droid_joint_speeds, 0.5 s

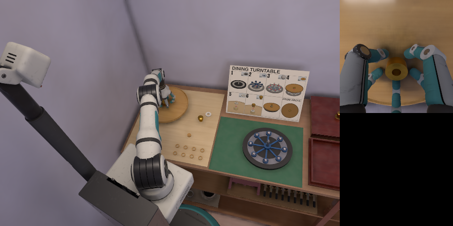R joints -35 82 44 0 54 -16, 643 404 45, 0 0 -100, 63 78 0, 58, tips 0 -37 146, 35 -12 146, 22 30 146, -22 29 146, -35 -12 146. Torso joints 805. Base. Camera -185 -410 1352, 45 44 -78, 52 -84 -17

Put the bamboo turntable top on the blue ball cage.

[0.01, -0.01, 0.02, 0.02, -0.01, -0.02, 0.78, 0.000, 0.026, 0.000, -0.025, 0.008, 0.000, -0.016, -0.022, 0.000, 0.017, -0.021, 0.000, 0.025, 0.008, 0.000, 0.000, 0.000, 0.000, 0.000]
